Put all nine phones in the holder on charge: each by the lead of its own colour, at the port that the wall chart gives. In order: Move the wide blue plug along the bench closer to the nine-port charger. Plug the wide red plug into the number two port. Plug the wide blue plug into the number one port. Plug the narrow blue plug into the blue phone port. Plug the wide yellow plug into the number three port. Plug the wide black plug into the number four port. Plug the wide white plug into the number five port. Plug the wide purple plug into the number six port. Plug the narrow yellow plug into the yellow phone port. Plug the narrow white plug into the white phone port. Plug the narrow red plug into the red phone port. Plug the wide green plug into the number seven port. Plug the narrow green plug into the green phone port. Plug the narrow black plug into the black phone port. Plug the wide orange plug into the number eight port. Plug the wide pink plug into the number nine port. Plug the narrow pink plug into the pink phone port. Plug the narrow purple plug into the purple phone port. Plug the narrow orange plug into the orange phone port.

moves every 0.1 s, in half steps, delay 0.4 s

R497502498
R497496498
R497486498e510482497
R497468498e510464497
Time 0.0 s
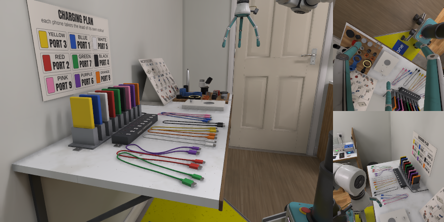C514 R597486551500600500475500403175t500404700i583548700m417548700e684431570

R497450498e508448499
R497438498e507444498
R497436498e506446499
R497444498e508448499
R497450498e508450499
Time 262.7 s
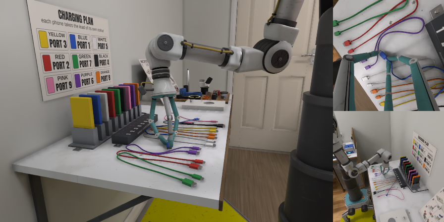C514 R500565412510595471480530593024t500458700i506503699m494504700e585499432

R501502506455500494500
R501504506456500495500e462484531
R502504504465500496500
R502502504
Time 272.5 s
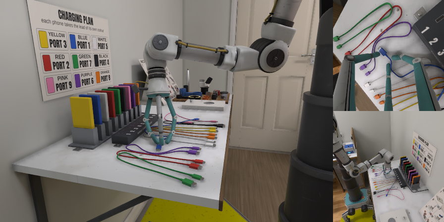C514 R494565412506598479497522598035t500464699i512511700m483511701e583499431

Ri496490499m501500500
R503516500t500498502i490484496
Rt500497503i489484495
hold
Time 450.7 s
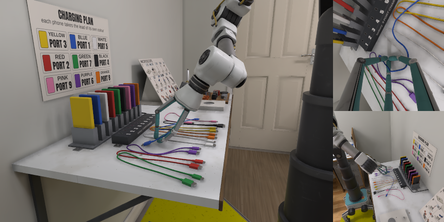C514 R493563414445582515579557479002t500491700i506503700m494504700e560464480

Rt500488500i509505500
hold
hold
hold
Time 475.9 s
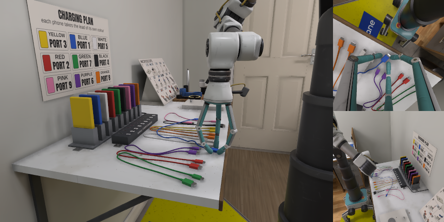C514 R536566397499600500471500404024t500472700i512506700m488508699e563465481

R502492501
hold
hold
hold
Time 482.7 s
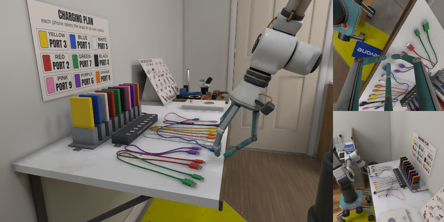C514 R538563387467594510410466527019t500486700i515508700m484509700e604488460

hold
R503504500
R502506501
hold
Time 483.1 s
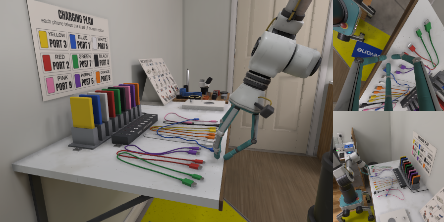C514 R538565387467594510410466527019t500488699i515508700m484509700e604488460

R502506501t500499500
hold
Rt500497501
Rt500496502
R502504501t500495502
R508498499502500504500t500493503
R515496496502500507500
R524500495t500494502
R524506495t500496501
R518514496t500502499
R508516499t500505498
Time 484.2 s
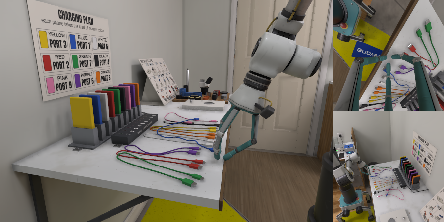C514 R538564387466594511410465527020t500486700i515508700m484509700e605488460

R504514501
hold
Rt500501500
Ri501500499
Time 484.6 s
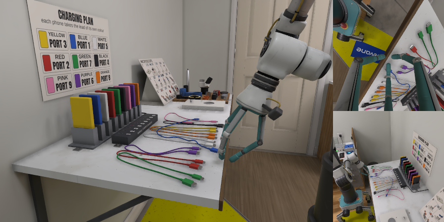C514 R541566386465593511411463527021t500484700i515508700m484509700e607489459

hold
Ri501500499
R499502502
R496502502m501500500
R493502502i499500501
R493504502
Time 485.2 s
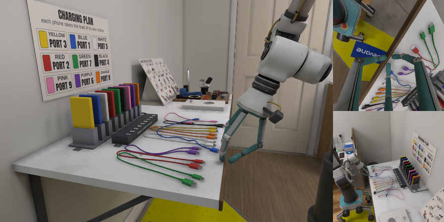C514 R541566386465593511411463527020t500487700i516509699m484509699e607489459

hold
R498504503m499500501
Rt500502499i501501501
Rt500503498i502501501
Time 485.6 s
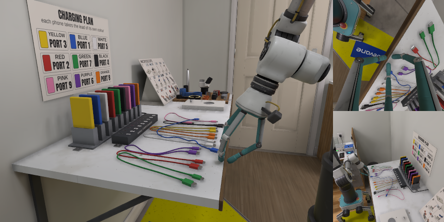C514 R540567386465593511411463527019t500486700i515508699m485509699e607489459

Rt500504498i502502501m498501501
Rt500504498i503502501m497501501
R496504505t500504499m496502501
R494504505e488496503
hold
R494504505t500500501i499498500m501499500
Rt500501501i498497499m502498499
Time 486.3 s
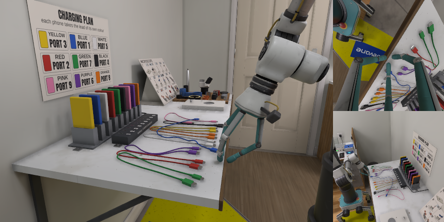C514 R540566386465593511411463527020t500487699i516510700m485509700e606489459

Rt500503501m504497499
Rt500507499i497498499
Rt500510498m501500500
R504502501t500513496i498499500m499500500
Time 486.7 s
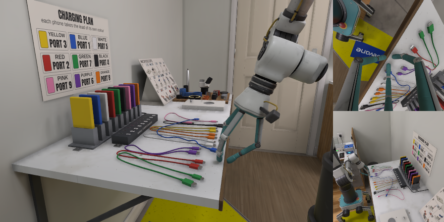C514 R539566386465593511411463527022t500484700i516509700m484509700e605488460

R510500500
R513496500
R513488502498500499500t500499499i503500500m499500500
R506474509498502493500t500493501i503501501
R500464517495506486500t500492501
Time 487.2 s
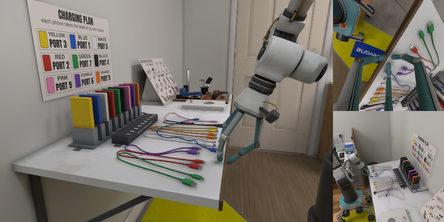C514 R540567386465593511411463527017t500488700i513509699m486509699e606488459

R484468531494516485500t500499500i500501500
R475480544492528484500t500501500e480488513
R468492553494536485500e482488511
R464494555494538485500
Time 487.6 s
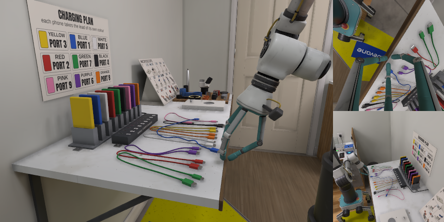C514 R541564387467594510410465528020t500486699i516509700m485509699e606488461

R462496557492538487500
R465498554494536488500
R478500539496526492500
R490500520
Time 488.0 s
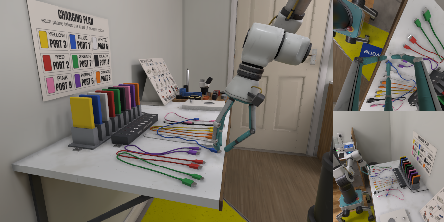C514 R538560394477597511413475543020t500486699i515509699m485509699e604486463

hold
hold
hold
Rt500498500i504502500m496502500
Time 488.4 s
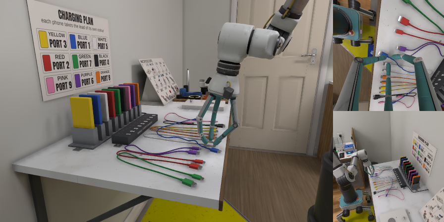C514 R533560402486598511422483560020t500486699i515509699m485509699e603485464

hold
hold
hold
hold
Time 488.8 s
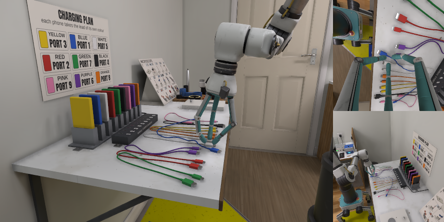C514 R532560402486598511422483560021t500486699i516510699m484509699e602485464

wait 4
R502512501500496500500
R499522502500494500500
R499524502500494500500
R499518502500496500500
R503512500500496500500
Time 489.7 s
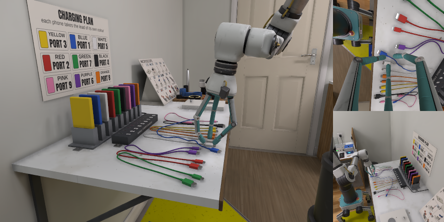C514 R532560402486598511422483560027t500484699i519511699m481511699e602485464

R507510498500492500500
R514506495500486500500
R516506495500480500500
R520504493500476500500t500496502
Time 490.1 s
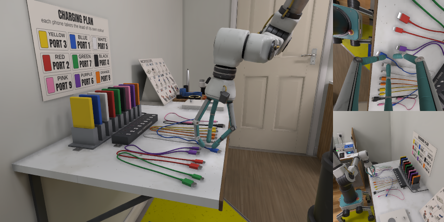C514 R532563402486598510420483558027t500485699i519511699m481511699e602485464

R520504493500474500500t500494503e495488516
R522504491500474500500t500492503
R520506493500474500500t500491503
R520506493500474500500t500489502
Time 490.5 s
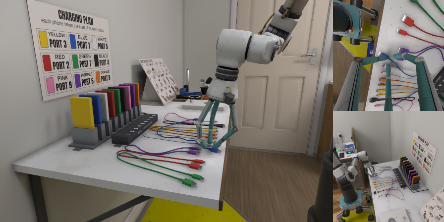C514 R534563401485598509414482548025t500487699i519511699m481511699e603484465

R520506493498476499500t500488502
R514504495500484500500t500499499
Rt500507498
Rt500508498
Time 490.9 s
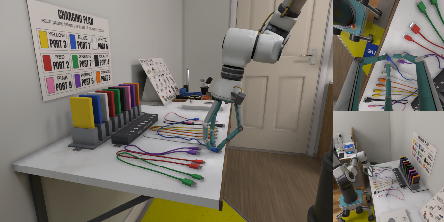C514 R537564399484598507408482534032t500477702i519511699m481511699e603482468

Rt500505499
hold
R502498501498500499500t500501500
R499488502497502498500
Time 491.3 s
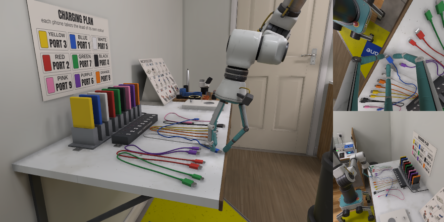C514 R538564398483598506406482529028t500482700i519511699m481511699e603482468

R496478505493508492500
R491480508490518483500
R486488512486526475500
R482496514484530471500
R481502516483532470500
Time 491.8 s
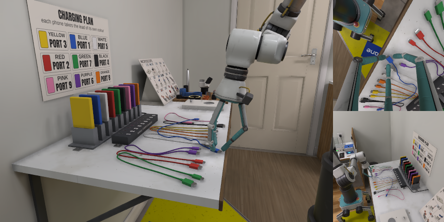C514 R538563398484599505406484530027t500484699i519511699m481511699e603481469

R482504517481532468500
R481504518481534468500
R481502518481534468500e465492496
R482502517483530470500
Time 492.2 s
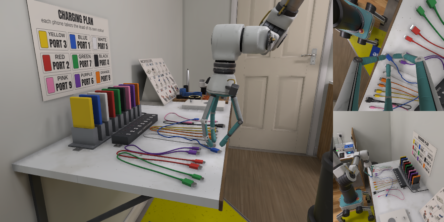C514 R536561400499600498410500544027t500484699i519511699m481511699e599480469

R489502512488522479500
hold
hold
hold
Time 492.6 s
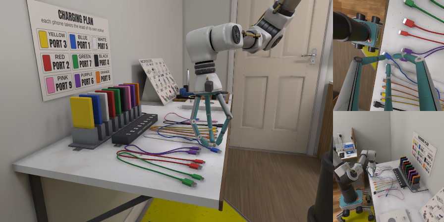C514 R533561402518597484425524561027t500484699i519511699m481511699e595479468

hold
hold
hold
R503504502
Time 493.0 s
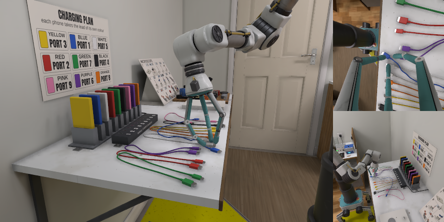C514 R533561402522596481429529564027t500484699i519511699m481511699e593479468

hold
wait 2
Rt500505500i494496501m506497501
hold
Ri493496500m507496500
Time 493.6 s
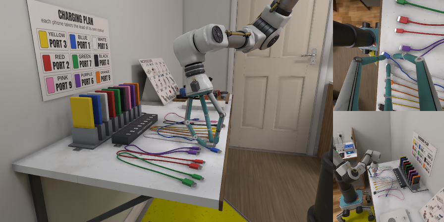C514 R533561403522596481429529564026t500485699i519511699m481511699e593479468

Ri495497499m505497499
hold
Rm502499500
hold
hold
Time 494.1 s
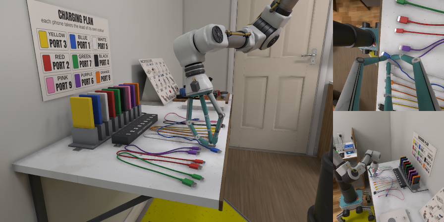C514 R533561403522596481429529564012t500489699i511506700m489506700e594479468

hold
R503510500
R501520498498498499500
R501522498
R500518500
R503512500
R507510498
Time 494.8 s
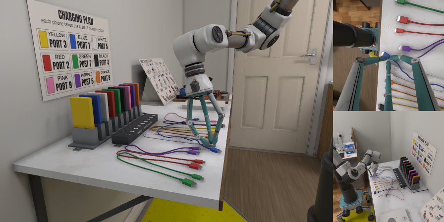C514 R533562402522596481429529564009t500489699i510506699m490505700e593479468

R509506494502496501500
R510504493502490501500
R512504491500478500500t500499501
R512504487500468500500t500498501
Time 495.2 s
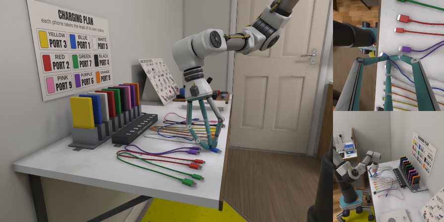C514 R533565402522595480429530563009t500489699i510506699m490505700e593480467

R514504485500460500500t500497501i499499500
R514504485500456500500t500496501
R515504486500456500500i498499500
R515504486500460500500t500498501
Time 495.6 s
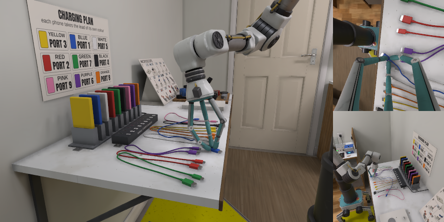C514 R534565401523596483424529558009t500490699i510506699m490506700e592480466

R517504488500472500500t500501500i498498500m501500499
R518504493500484500500t500504500i499498500m502499499
R519504494t500505499m503499499
R521504496t500505499i499498499m505497499
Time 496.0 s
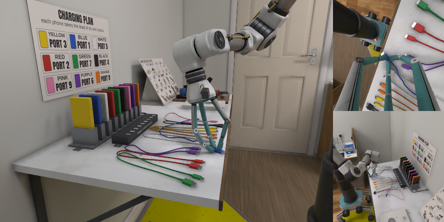C514 R536565399527596490411529535011t500486700i509506700m490505700e587480464

hold
hold
hold
hold
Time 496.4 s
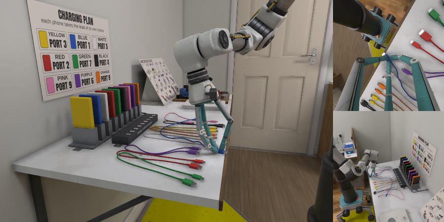C514 R538565398528596492409529528010t500490700i510505700m489508700e587480464

R508504499500492500500
R512504497500486500500
R514504495500482500500
R514504495500480500500
R514504495500480500500
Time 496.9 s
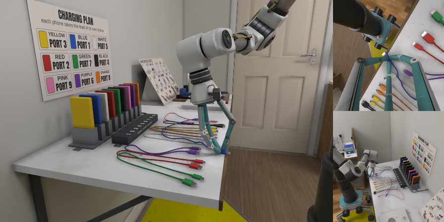C514 R539565397528596492409529528008t500492699i510504700m490508700e588480464

R514504495500482500500
R511504496500488500500
hold
hold
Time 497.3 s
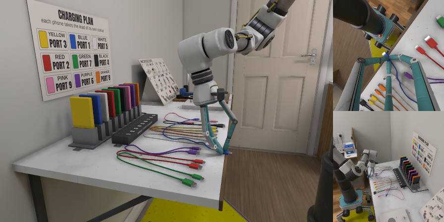C514 R541565396529596495406529517007t500493699i511504700m491507700e586480463

hold
hold
R507504500501500508500
R508502499504500515500
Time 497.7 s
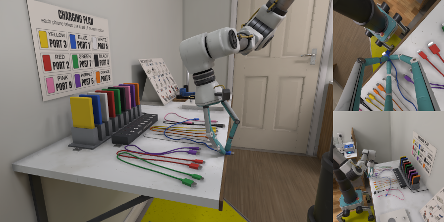C514 R542565396529596497405529512007t500493699i511504700m491507700e586480463

R511502498506500522500
R511502498508500523500e519500512
R508502499504500518500
hold
hold
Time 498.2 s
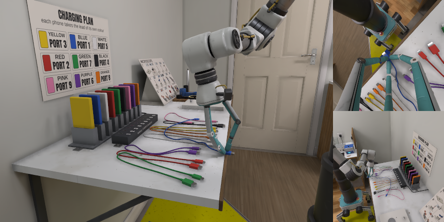C514 R542564396524597498404524512007t500493699i510504700m491506700e588480464

Rt500495501i499502500m500499500
Rt500491501i499504500m499499500
Rt500491501i505505499m494503499
Rt500493501i505502498m495503498
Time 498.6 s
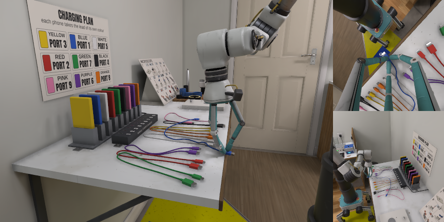C514 R542564396515599501402514512006t500493699i510504699m491506700e590480466

Rt500499501i508502500m495504499
Rt500504500i507502501m495504501
Rt500506499m497502501
Rt500507498m499500501
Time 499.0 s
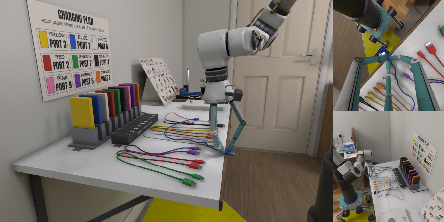C514 R542565396515599500402514512017t500484700i512508699m487507699e590480465

Rt500509498
Rt500509498
hold
Rt500501500
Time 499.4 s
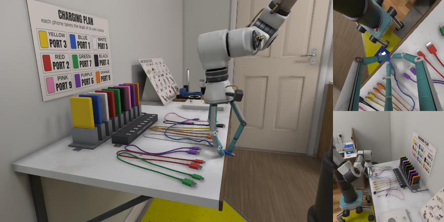C514 R542565396515599500402514512024t500487700i519510699m482511699e590480466

Rt500493502
Rt500487503
Rt500486504
Rt500490503
